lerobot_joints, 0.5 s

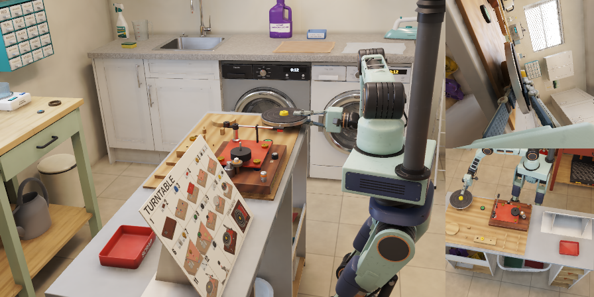R joints 74 82 -3 73 98 91 -63, 441 -483 55, 99 16 2, -2 -2 100, 18. Torso joints 405. Base. Camera -166 1358 803, 43 -80 -42, -89 -45 -6
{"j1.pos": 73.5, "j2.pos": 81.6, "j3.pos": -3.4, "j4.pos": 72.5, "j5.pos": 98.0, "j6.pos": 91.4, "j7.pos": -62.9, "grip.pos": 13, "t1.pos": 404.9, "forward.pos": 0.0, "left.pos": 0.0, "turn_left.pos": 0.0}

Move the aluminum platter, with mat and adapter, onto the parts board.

{"j1.pos": 74.1, "j2.pos": 85.8, "j3.pos": -2.7, "j4.pos": 67.6, "j5.pos": 98.1, "j6.pos": 92.2, "j7.pos": -62.4, "grip.pos": 0, "t1.pos": 405.3, "forward.pos": -0.2, "left.pos": -0.2, "turn_left.pos": 0.0}
